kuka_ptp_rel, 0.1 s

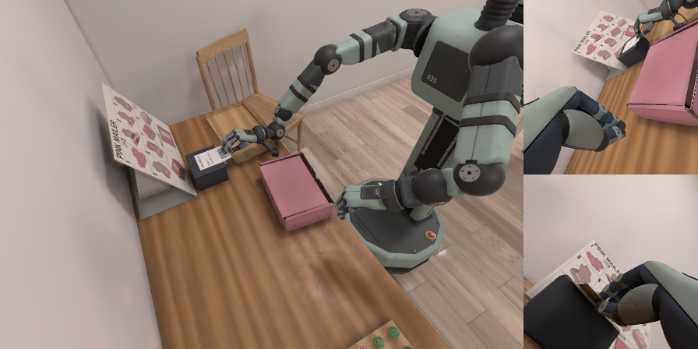R joints 87 9 4 50 -23 60 -22, 765 -234 881, 88 2 -47, 47 1 88, 0, tips 13 36 104, 18 46 105, 3 46 105, -10 44 102. L joints 124 -9 -39 90 -69 13 -26, 595 181 963, 19 -17 -97, -73 64 -25, 0, tips 12 -36 104, 17 -42 106, 3 -40 105, -10 -42 102. Torso joints 705. Base. Camera 900 433 1528, -23 -60 -76, -90 42 -6

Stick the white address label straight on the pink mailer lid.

R: PTP_REL {A1 2.48, A2 0.10, A3 -0.74, A4 3.71, A5 -0.91, A6 1.21, A7 -0.74}
R: GRIP(0.5)
R: SET_thumb({thumb_x 0.1, thumb_y -1.0, thumb_z 1.0})
L: PTP_REL {A1 -0.06, A2 0.03, A3 0.02, A4 -0.11, A5 0.03, A6 -0.02, A7 0.06}
